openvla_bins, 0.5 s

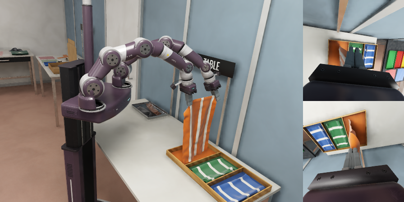R 221 12 1339, 16 89 44, -50 -31 81, 2. L 414 -15 1451, 41 86 30, 45 9 -89, 6. Base. Camera 885, 6 -93 -36

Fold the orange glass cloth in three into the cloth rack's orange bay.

136 125 113 126 130 125 0 140 129 108 124 130 127 5 128 128 128
